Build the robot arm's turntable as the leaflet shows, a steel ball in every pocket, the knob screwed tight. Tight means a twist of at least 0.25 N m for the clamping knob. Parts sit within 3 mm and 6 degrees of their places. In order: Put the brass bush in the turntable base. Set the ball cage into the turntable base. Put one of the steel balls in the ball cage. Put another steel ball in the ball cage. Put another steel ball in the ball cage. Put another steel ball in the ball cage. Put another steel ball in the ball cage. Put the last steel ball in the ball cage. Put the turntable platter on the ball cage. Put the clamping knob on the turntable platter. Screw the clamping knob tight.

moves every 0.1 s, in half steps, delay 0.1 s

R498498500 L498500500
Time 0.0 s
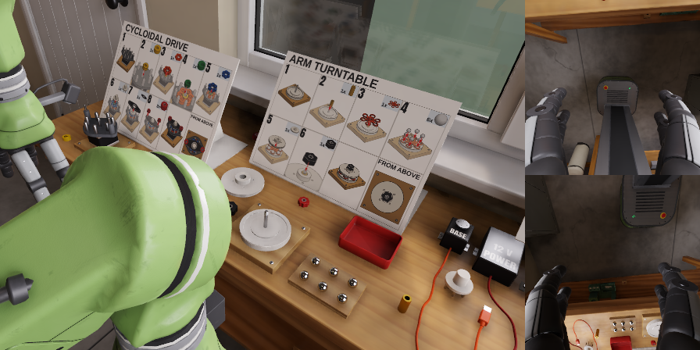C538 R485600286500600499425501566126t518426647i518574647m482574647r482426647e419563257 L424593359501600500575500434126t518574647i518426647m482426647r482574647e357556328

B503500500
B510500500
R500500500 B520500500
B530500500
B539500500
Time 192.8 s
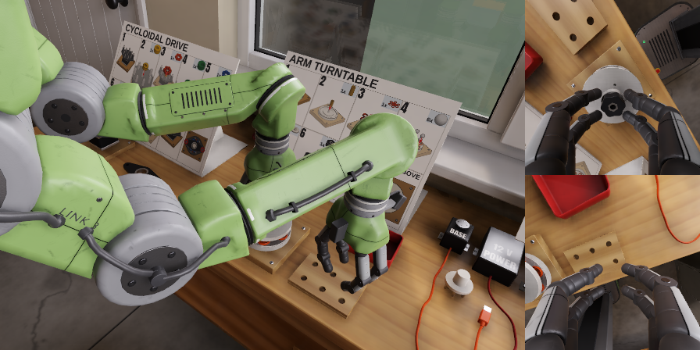C538 R541628353500600501555501417026t519479647i518521647m482521646r482479647e473569313 L508631391499600499406499466030t519523647i518477646m482477647r482524647e432570380

L496498500500480500500
L498498500
hold
Lt500497500i500502500m500503500r500497500
Lt500495500i500505500m500505500r500495500
Lt500495500r500495500
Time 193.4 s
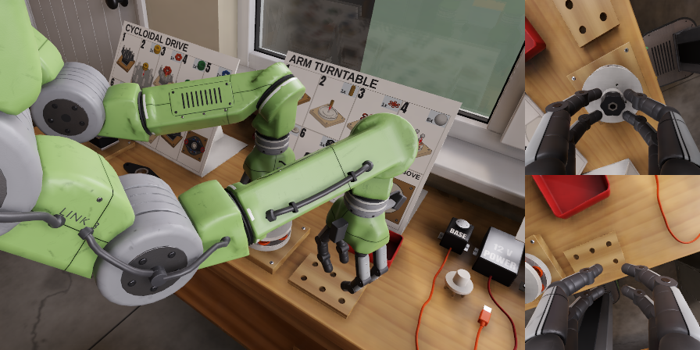C538 R541628353500600501555501417026t519479647i518521647m482521646r482479647e473569313 L508631391499600499409499458027t519521647i518478646m482479647r482522647e432570380

Lt500495500i500505500m500505500r500495500
Lt500495500i500505500m500505500r500495500
Lt500498500i500502500m500502500r500498500
Lt500496498i500505498m500505498r500495498
Li500505498r500495498
Lt500496498m500505498
L498498500t500496499i500505499r500495499
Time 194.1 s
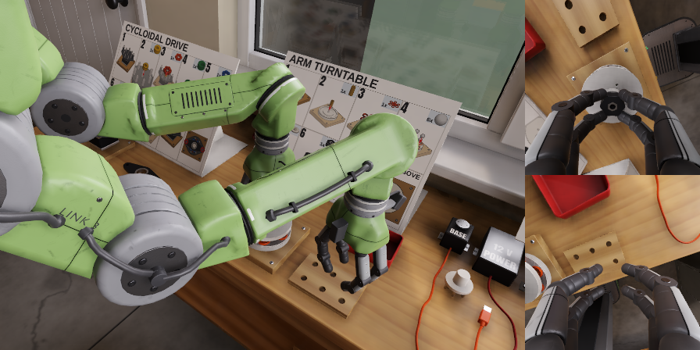C538 R541628353500600501555501417026t519479647i518521647m482521646r482479647e473569313 L508631391499600499409499458015t519515646i518485646m482485646r482515646e432570380

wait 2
L498498500500512500500
L498498500500528500500
L498498500500548500500
L498498500500566500500
L498498500500586500500
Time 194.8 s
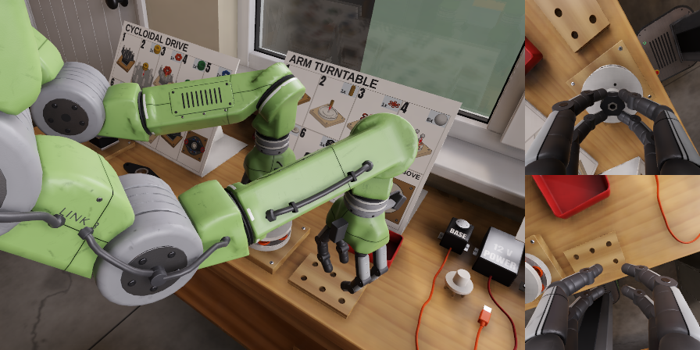C538 R541628353500600501555501417026t519479647i518521647m482521646r482479647e473569313 L508631391499600499402499482015t519515646i518484646m482485646r482515646e432570380

L498498500500600500500
L498500500500606500500t500495499i500507498m500505499r500494498
L498500500498606500500t500495498i500508497m500506498r500493497
L498498500498606500500r500492497
L498500500500606500500i500508497m500506498
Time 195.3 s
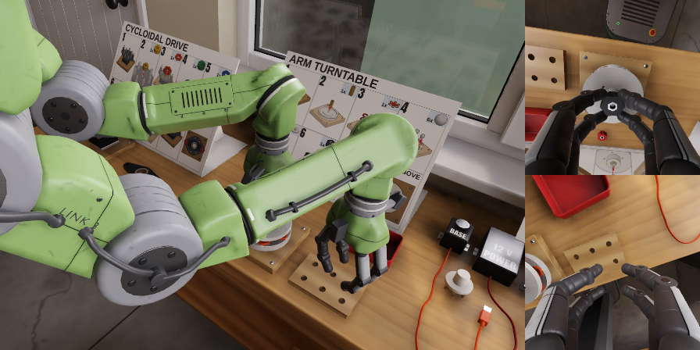C538 R541628353500600501555501417026t519479647i518521647m482521646r482479647e473569313 L508631391499600500425499566014t519515646i518485646m482486646r482515646e432569380

L498498500500606500500
L496498500500606500500
L496498500500606500500
L498498500500606500500
L498500500500606500500
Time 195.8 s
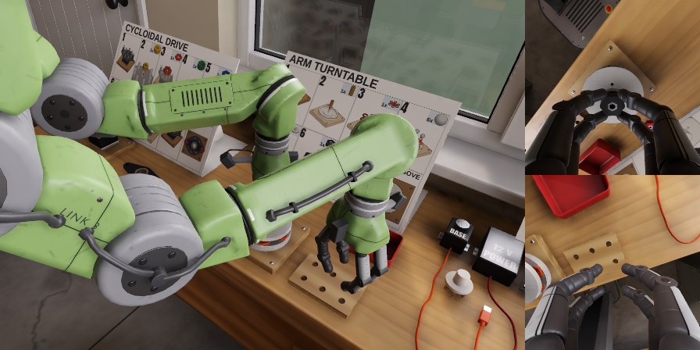C538 R541628353500600501555501417026t519479647i518521647m482521646r482479647e473569313 L508631391499600501511499599014t519515646i518485646m482486646r482515646e432568380

L498498502500606500500
L498498502500606500500
L498498502500606500500
L498498502500608500500
L498498502500606500500
